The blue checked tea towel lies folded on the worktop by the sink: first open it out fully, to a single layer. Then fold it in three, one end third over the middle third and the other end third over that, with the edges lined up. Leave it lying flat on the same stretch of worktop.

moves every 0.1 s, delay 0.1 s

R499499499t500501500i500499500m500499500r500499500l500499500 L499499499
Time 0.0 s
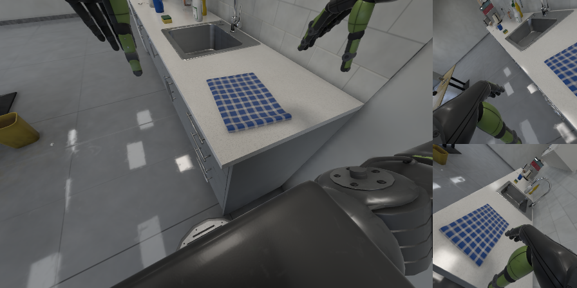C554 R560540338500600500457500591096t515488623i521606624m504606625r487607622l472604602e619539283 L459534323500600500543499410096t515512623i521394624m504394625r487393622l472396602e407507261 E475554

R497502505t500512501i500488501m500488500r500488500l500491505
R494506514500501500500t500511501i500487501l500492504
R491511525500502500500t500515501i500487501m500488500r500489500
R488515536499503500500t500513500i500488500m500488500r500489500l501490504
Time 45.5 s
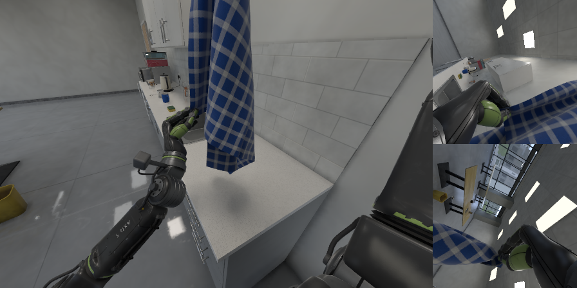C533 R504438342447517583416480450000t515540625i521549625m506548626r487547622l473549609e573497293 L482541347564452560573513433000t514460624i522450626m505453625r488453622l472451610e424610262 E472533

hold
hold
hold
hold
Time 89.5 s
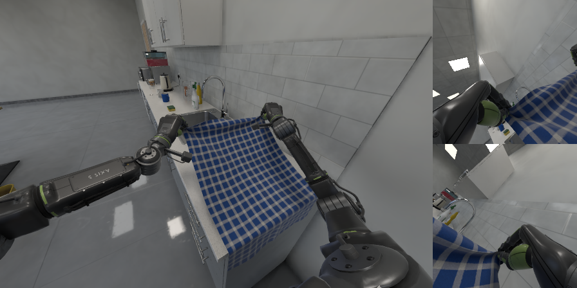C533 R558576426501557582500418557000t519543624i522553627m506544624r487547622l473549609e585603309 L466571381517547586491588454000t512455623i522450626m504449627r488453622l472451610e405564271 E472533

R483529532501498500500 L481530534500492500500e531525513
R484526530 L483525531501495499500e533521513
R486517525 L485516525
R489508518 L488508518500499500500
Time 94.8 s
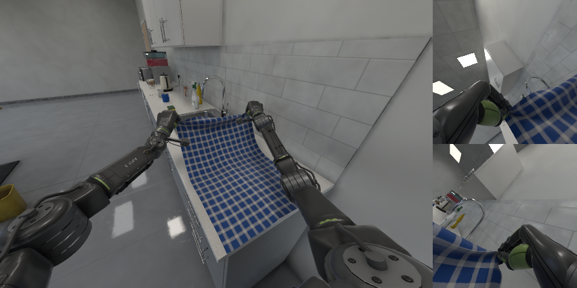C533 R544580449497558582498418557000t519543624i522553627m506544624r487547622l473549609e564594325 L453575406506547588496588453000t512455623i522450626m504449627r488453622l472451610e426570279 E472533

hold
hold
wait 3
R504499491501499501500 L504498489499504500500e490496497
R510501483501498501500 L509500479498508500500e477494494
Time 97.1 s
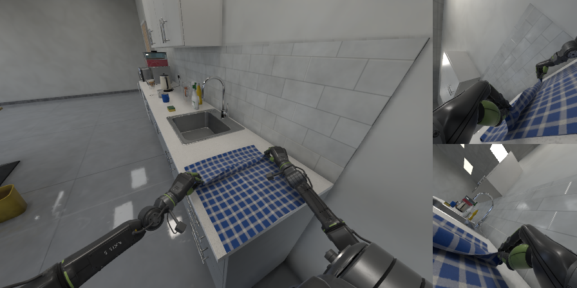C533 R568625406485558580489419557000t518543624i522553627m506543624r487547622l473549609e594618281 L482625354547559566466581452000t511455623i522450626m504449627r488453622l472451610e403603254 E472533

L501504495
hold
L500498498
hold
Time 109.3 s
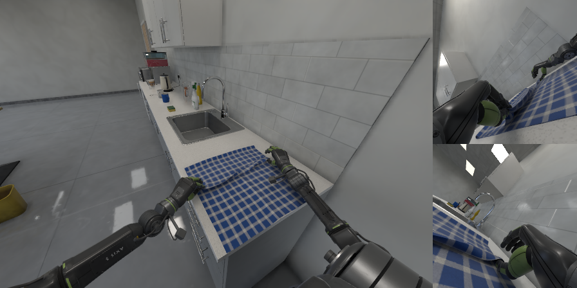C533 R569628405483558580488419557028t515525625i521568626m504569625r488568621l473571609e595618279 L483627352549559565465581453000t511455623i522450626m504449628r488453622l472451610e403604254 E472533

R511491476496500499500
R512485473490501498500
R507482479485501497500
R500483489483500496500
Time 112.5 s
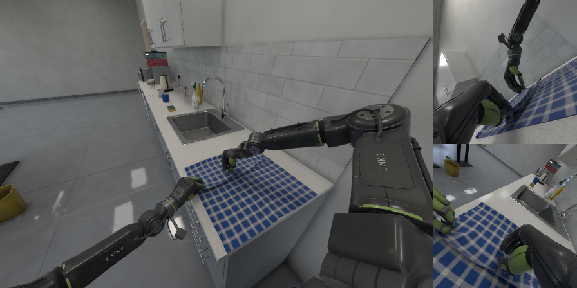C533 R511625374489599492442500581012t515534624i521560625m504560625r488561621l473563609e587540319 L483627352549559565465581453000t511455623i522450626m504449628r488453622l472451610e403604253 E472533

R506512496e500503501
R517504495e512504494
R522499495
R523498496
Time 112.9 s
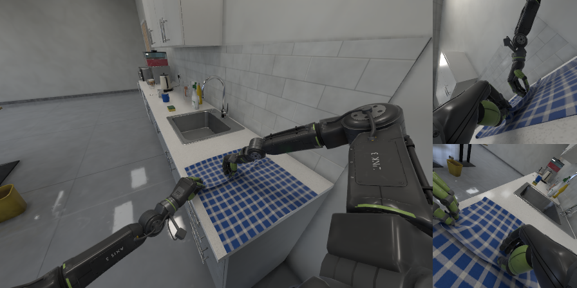C533 R515629372489599492442500581012t515533624i521560625m504560625r488561621l473563609e586540320 L484627351549559565465581453000t511455623i522450626m504449628r488453622l472451610e403604253 E472533

R524498498
R526499502
R528499504
R528498505
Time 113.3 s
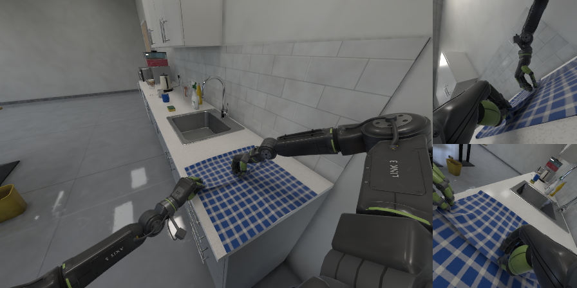C533 R526629373489599492442500581012t515533624i521560625m504560625r488561621l473563609e595543314 L483627352549559565465581453000t511455623i522450626m504449628r488453622l472451610e403604253 E472533

R527498507
R525498510
R524499511500501500500
R524498511501502500500
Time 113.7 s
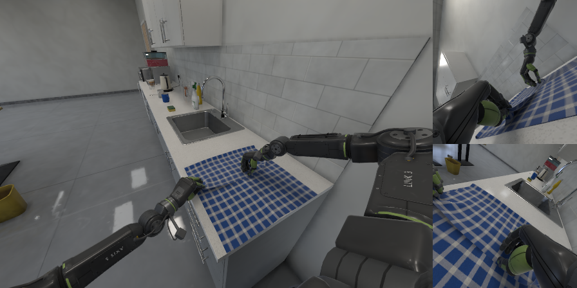C533 R538629377489599492442500581012t515533624i521560625m504560625r488561621l473563609e601549309 L483627352549559565465581453000t511455623i522450626m504449628r488453622l472451610e403604253 E472533

R525498511501502499500
R525498511500502499500
R524498512
R524499512501502499500e499499501
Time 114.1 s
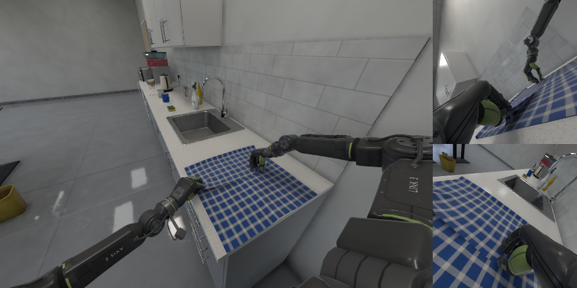C533 R549629383489599492445500583012t515533624i521560625m504560625r488561621l473563609e604552307 L483627352549559565465581453000t511455623i522450626m504449628r488453622l472451610e403604253 E472533

R525499512501503499500
R527498514501503499500
R529498514501503499500
R529498514501504499500e496499504
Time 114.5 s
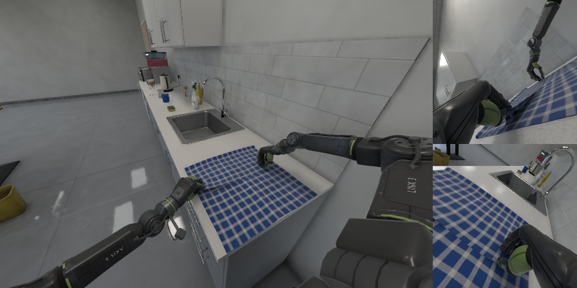C533 R561630390490599494448500585012t515533624i521560625m504560625r488561621l473563609e604553307 L483627352549559565465581453000t511455623i522450626m504449628r488453622l472451610e403604253 E472533

R529498514501504498500e494497506
R528497515502504498500
R526498507501503499500
R523497498
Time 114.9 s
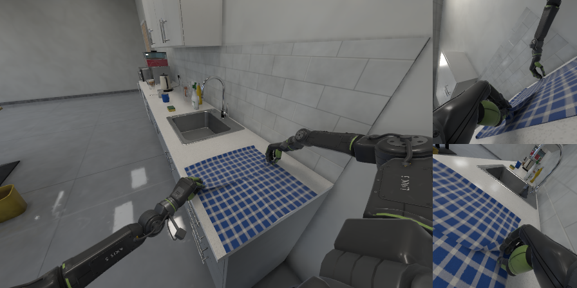C533 R574629396492600496453500588012t515533624i521560625m504560625r488561621l473563609e603553309 L483627352549559565465581453000t511455623i522450626m504449628r488453622l472451610e403604253 E472533

R519492488503502500500
R513487482507505499500
R507485479510506499500
R501480477511507500500e522558455
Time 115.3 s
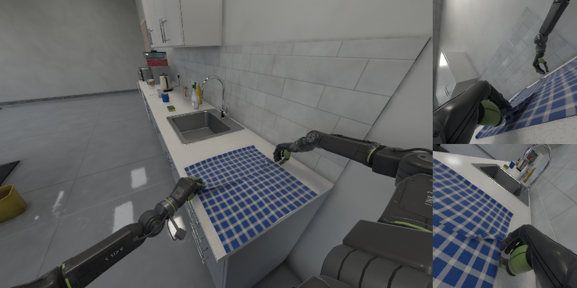C533 R581626392493600503457494590012t515533624i521560625m504560625r488561621l473563609e610558300 L483627351549559565465581453000t511455623i522450626m504449628r488453622l472451610e402604253 E472533

R501474475512509500500e514553456
R503474478511509500500
R503479485509506501500
R502488492505503501500
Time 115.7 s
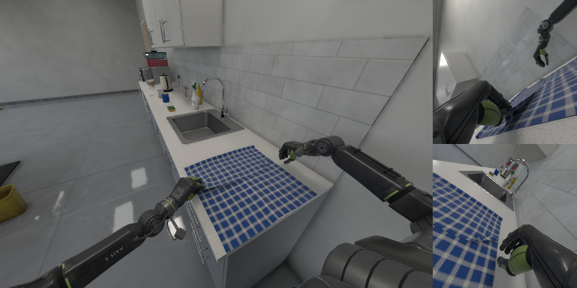C533 R581616384492597522469477592012t515533624i521560625m504560625r488561621l473563609e617581282 L483627352549559565465581453000t511455623i522450626m504449628r488453622l472451610e402604254 E472533

R501495496
R500499498500500500500
hold
hold
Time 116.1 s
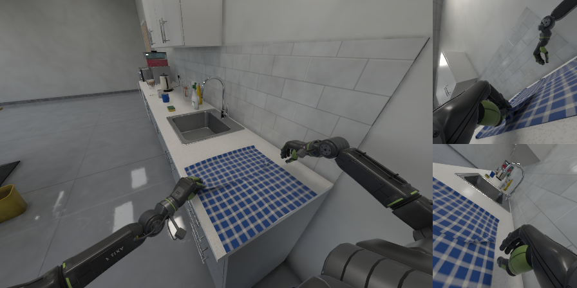C533 R582614383492597525471474592012t515533624i521560625m504560625r488561621l473563609e617584278 L483627352549559565465581453000t511455623i522450626m504449628r488453622l472451610e402604254 E472533

hold
Re497508501
Re493518502
Re491521503
Re490522503
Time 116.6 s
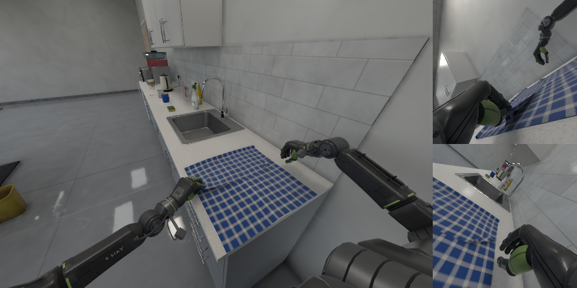C533 R582614383492597525470474592012t515533624i521560625m504560625r488561621l473563609e616588279 L483627352549559565465581453000t511455623i522450626m504449628r488453622l472451610e402604254 E472533

R500499498e489522504
Re487523505
Re485523506
Re483522507
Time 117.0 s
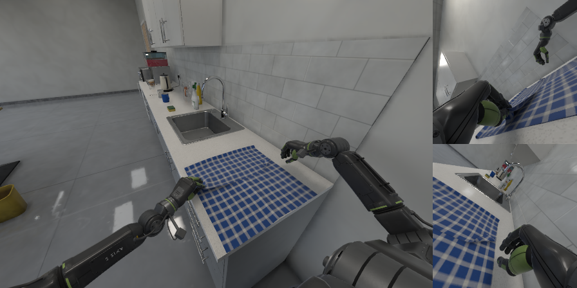C533 R582614383492597525470474592012t515533624i521560625m504560625r488561621l473563609e611597280 L483627352549559565465581453000t511455623i522450626m504449628r488453622l472451610e402604253 E472533

R500499498e482522507
Re481521508
R499499499500499500500e481518510 Lt508468482
R494499504498497500500e489505514 Lt506479489i498512494m500507494r499494500l499495500
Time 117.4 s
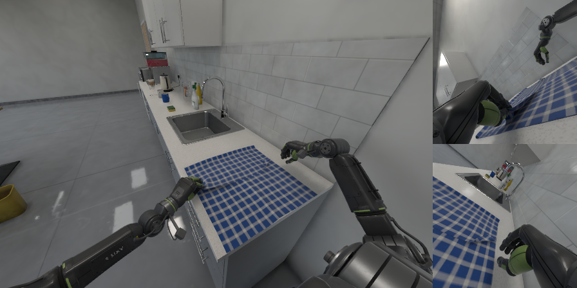C533 R582614383492597525470474592012t515533624i521560625m504560625r488561621l473563609e603607283 L483627352549559565465581453000t511455623i522450626m504449628r488453622l472451610e403604253 E472533

R489500509496494499500 Lt504503499i499494500m499490500r499484501l498487501
R484500516493491499500 Lt504520502i499483501m500486499r500482500l498479500
R480501520491488499500 Lt505523502i499480500m501483498r500483500l500483500
R478501522491487499500 Lt504522502i500483499r501489499l501491499
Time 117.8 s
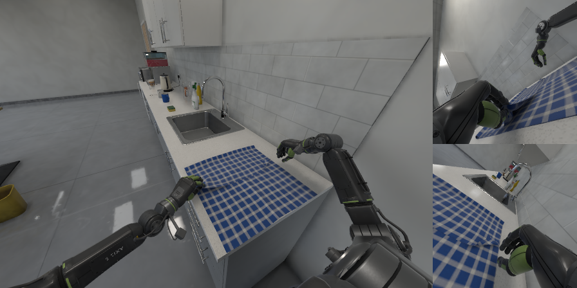C533 R577615387491598517462481590012t515533624i521560625m504560625r488561621l473563609e601605291 L483627352549559565465581453002t512459622i521444626m503441627r487440622l471440610e403604254 E472533

R478502522491487499500 Lt500508500i500493499m500494499l502494499
R479504522491487499500e473484540
R480508522491487499500e463487541
R481518521492488500500e461488537 Lt500499500i500501500
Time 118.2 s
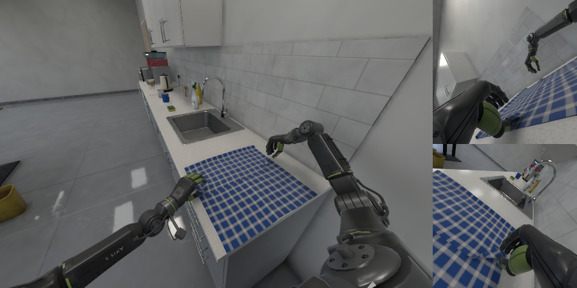C533 R569617397492600501445495583012t515533624i521560625m504560625r488561621l473563609e594595307 L483627352549559565465581453034t515478624i521429625m504429625r488429621l472428609e403604253 E472533

R486525518494490500500
R492524509497494499500
R500516499
R509509488
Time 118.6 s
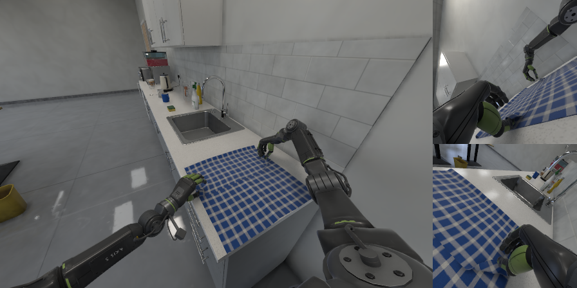C533 R563627404493599489433504574012t515533624i521560625m504560625r488561621l473563609e581590320 L483627351549559565465581453033t515477624i521430625m504429625r488429621l473427609e403604253 E472533

R516501482 L501498497
R518498479 L502498494
R519498478 L504498489e502511492
R519498478 L506496483e501514488
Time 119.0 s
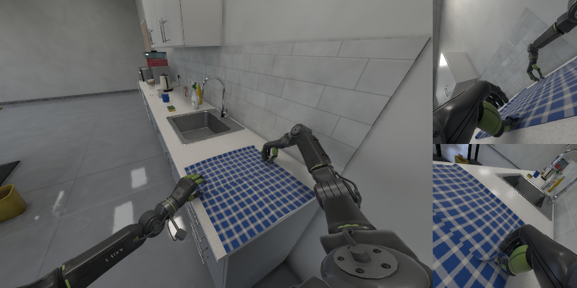C533 R569629398494599490433503574012t515533624i521560625m504560625r488561621l473563609e587594314 L484627351549559565465581453033t515477624i521430625m504429625r488429621l473427609e403605252 E472533

R519498478 L509495478e497507490
R518498478 L509494476e491494497
R517498478500501500500 L509493477500500501500e488485502
R513494478504505501500 L509493478498501502500e488479507
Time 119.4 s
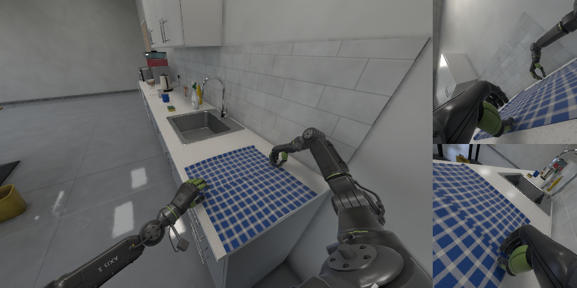C533 R577629389493599490433503574012t515533624i521560625m504560625r488561621l473563609e596595305 L487625342549558565465581453033t515477624i521430625m504429625r488429621l473427609e400607248 E472533

R510489477508509502500 L510492478497503503500e489473512
R510486474509511502500 L512492479494505505500
R512485473509511502500 L513493480492506507500
R513487474509511501500 L513493480491507508500
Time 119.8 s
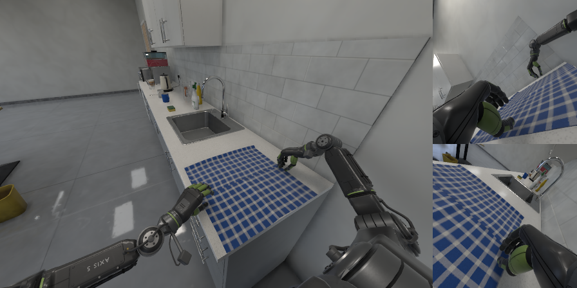C533 R582626380490600501442494581012t515533624i521560625m504560625r488561621l473563609e604601290 L492623333548564560459577451033t515477624i521430625m504429625r488429621l473427609e395595253 E472533

R514490474509511501500 L513494480490508509500
R514494475509511502500 L514494480490508509500
R513499476509511502500e494520463 L514494481491507509500
R512502478510512502500e492518463 L514496480492506508500
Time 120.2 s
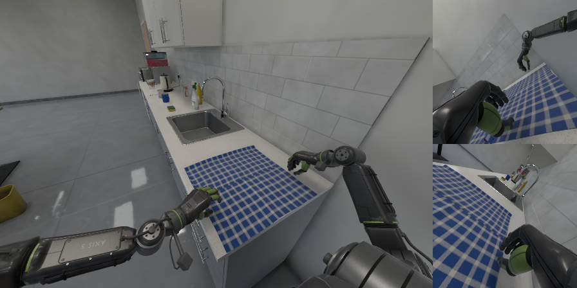C533 R588621370489598517457480588012t515533624i521560625m504560625r488561621l473563609e603611274 L498621325545577545445564446033t515477624i521430625m504430625r488429621l473427609e395574263 E472533

R511504480510511502500 L514499480494505506500
R510505482509511502500 L514503480497503503500e516483512
R509505484509511502500 L514505481499501501500e514495510
R507504486509511502500 L515506481499501501500e512503508
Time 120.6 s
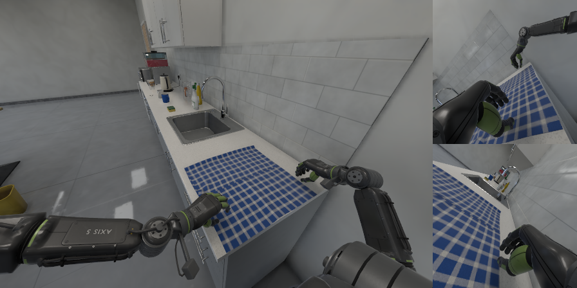C533 R593623362491594534474465590012t515533624i521560625m504560625r488561621l473563609e597620259 L504621316541584535435554445033t515477624i521430625m504430625r488429621l473427609e401561269 E472533

R505504489510511501500 L514506482e512507507
R503504491510511501500 L511504486500500500500e510505506
R503503492509511502500 L507503490e507504504
R501500495505507501500 L503501495e503502502
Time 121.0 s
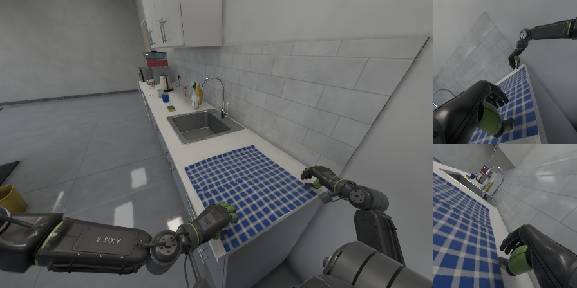C533 R596624358496587549490451587012t515533624i521560625m504560625r488561621l473563609e587628250 L510623309540585534435552445033t515477624i521430625m504430625r488429621l473427609e405562272 E472533

R499499498502502500500 Le501500501
hold
hold
hold
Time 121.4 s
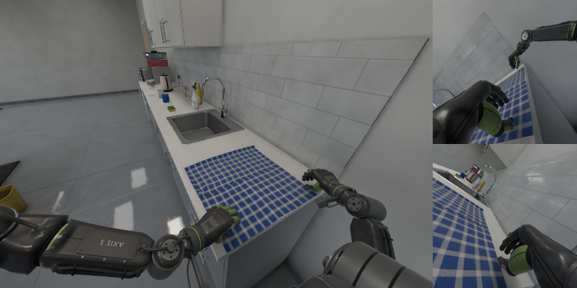C533 R597625357498585553496447585012t515533624i521560625m504560625r488561621l473563609e582631247 L511625308540585534435552445033t515477624i521430625m504430625r488429621l473427609e406563272 E472533

hold
R499499500
L499500500
hold
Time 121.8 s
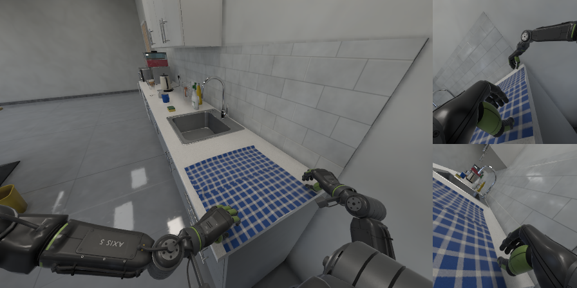C533 R597625357498585553496447585012t515533624i521560625m504560625r488561621l473563609e582631248 L511625308540585534435553445033t515477624i521430625m504430625r488429621l473427609e406563272 E472533

R500499499 L500499500
hold
hold
R501502498 L500501499
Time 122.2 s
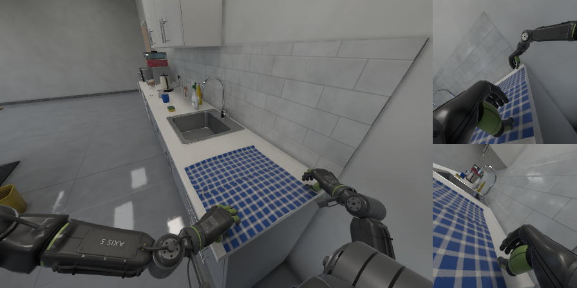C533 R597625357498585553496447585012t515533624i521560625m504560625r488561621l473563609e582631248 L511625308540585534435553445033t515477624i521430625m504430625r488429621l473427609e406563272 E472533

R504508496 L500505499
R505510495 L500508500
R502509497 L500507499
R500506499 L500505499
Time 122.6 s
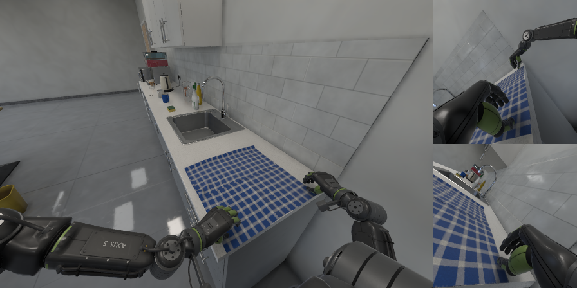C533 R599628356498585553496447585012t515533624i521560625m504560625r488561621l473563609e582631246 L511627309540585534435553445033t515477624i521430625m504430625r488429621l473427609e406566272 E472533

R500503499
L499501499
R499501500t500498501
R500501498t500497501 L500501498
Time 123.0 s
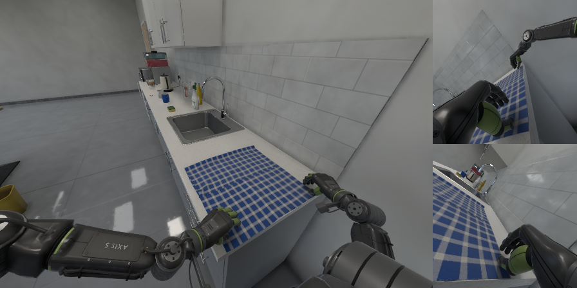C533 R599630356498585553496447585009t515536624i521560625m504560625r488561621l473563609e581631245 L511629309540585534435553445032t515476624i521430625m504430625r488429621l473427609e407568272 E472533

R502501495t500496501 L503501495t500501501
R504501492 L504501491
R505501489t499494502 L505500489
R505501489t499493502 L505500489
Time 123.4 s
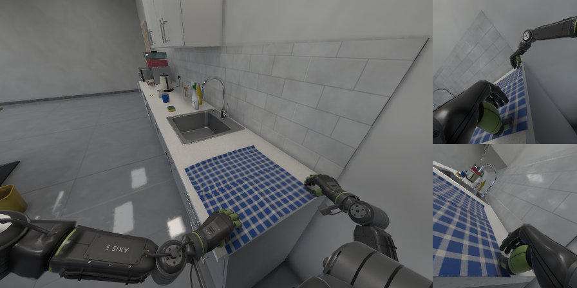C533 R600630354498585553496447584008t516537623i521560625m504560625r488561621l473563609e581631243 L512629306540585534435553445030t515474624i521430625m504430625r488429621l473427609e407568272 E472533

R504501490t499492502 L505501490t501504501
R502501493t499491502 L503501493
R501501496t499490502 Lt501505501
Rt499490502 L500501498t501506500
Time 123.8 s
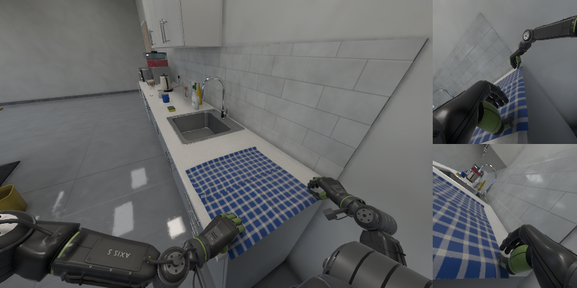C533 R602630351498584553496446584008t516537624i521560625m504560625r488561621l473563609e582630241 L514629304540585534435553446029t514474624i521430625m504430625r488429621l473427609e408569273 E472533

Rt499489502
Rt498489502 Lt501507500
R500498499t498475501i500512500m500512500r500510500l500512500 L500496499t501515501i500493500m500493500r500493500l500493500
R500490499t499464499i500519500m500517500r500517500l500517500 L500489499t502517501e496499498
R502485493503500500500t499464498m500517500l499515500 L496484495502500498500t501515500
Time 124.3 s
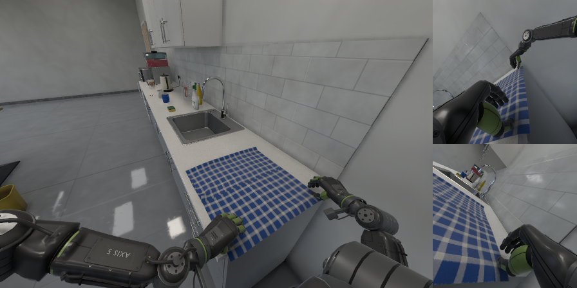C533 R602629351498585553496447584022t515528624i521566625m504566625r488565621l472569610e582630240 L514628303540585534435552446040t515481624i521426625m504426625r488426622l472423609e409569273 E472533

R506484483508499501500t500471497r500511500l500509500 L489484487504500495500t500503500
R509485475513498502500t500497500 L484488480506500492500t499495500
R510490471516498502500t501512501 L482494477507500491500t499493500
R511496471517498501500t500516502 L483499478508500491500
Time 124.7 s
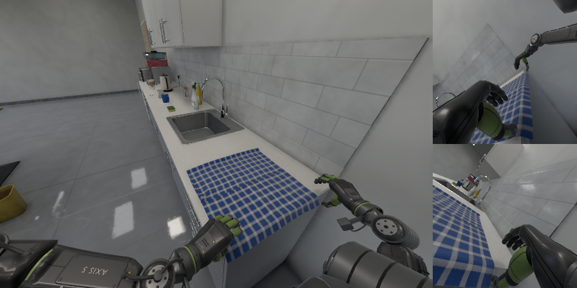C533 R605623343495576564495435576065t515499623i521579625m504579625r488579621l472581610e580629234 L509622297547579539439561449050t515487625i521423625m504423625r488422621l473420609e400574267 E472533

R511500474516498501500t500512501 L485502480508500491500e478537464
R510505480516498502500 L488506485508500490500e484539462
R507511486517498502500 L492510489507500490500
R503516491517498501500 L495514494507500491500
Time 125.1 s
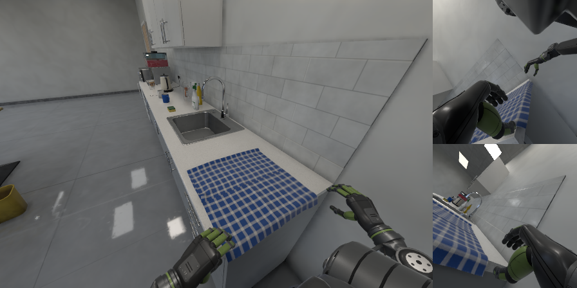C533 R610623334491558581495419558050t515514625i521579625m504579625r488580621l472581610e569632230 L504623290557566548449575457047t515484624i521423625m504423625r488422621l473420609e390590252 E472533

R501520495516498501500 L497517497508500491500
R500523500516498501500 L500519499508500491500e508534472
R498524505516499501500 L504519501507500491500
R494518514512499501500 L510515505506500493500
